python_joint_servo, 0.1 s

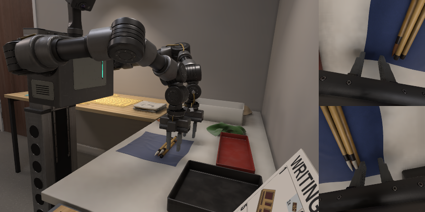R joints 102 -2 -119 82 -62 16 85, 541 -20 827, 0 1 -100, 100 0 0, 29. L joints 100 18 -117 91 -66 9 72, 556 170 820, 1 0 -100, -100 1 -1, 32. Torso joints 655. Base. Camera 765 -765 1161, -36 91 -22, 93 38 5
right.servo_j([1.783, -0.039, -2.080, 1.430, -1.079, 0.280, 1.485])
right.gripper.move(0.029)
left.servo_j([1.753, 0.321, -2.046, 1.589, -1.149, 0.160, 1.255])
left.gripper.move(0.032)
torso.move(0.655)
base.move(0.000, 0.000, 0.000)

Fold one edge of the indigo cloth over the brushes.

right.servo_j([1.781, -0.023, -2.123, 1.415, -1.043, 0.290, 1.458])
left.servo_j([1.741, 0.303, -2.044, 1.577, -1.146, 0.155, 1.262])
left.gripper.move(0.035)
